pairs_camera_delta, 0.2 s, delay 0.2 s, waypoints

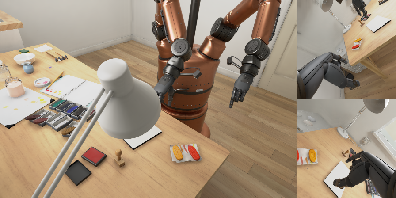R 55 30 741, 0 87 49, -69 35 -63, 41, tips 13 3 104, 13 75 106, 6 37 62, -8 34 56. L 336 9 796, -12 83 54, 48 -43 76, 40, tips 13 -3 104, 13 -75 106, 6 -37 62, -8 -34 55. Camera 594, 3 -81 -58

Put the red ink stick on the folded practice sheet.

done
